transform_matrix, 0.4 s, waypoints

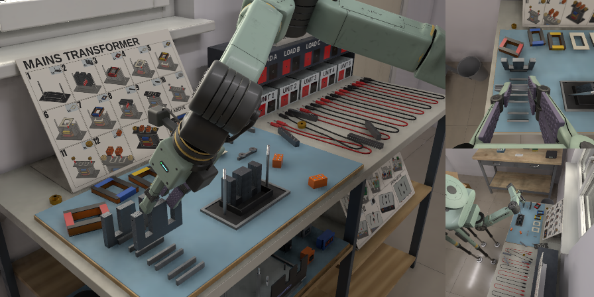R 596 449 127, 57 -8 -82, -14 -99 0, 31. Base. Camera 168 894 512, 51 -74 -44, -83 -56 0
matrix: 0.810 -0.137 0.570 0.596 -0.110 -0.991 -0.081 0.449 0.575 0.003 -0.818 0.127; gripper: 0.031
base: 0.000 0.000 0.000

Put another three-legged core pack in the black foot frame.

matrix: 0.804 -0.134 0.579 0.540 -0.092 -0.991 -0.102 0.385 0.587 0.029 -0.809 0.133; gripper: 0.000
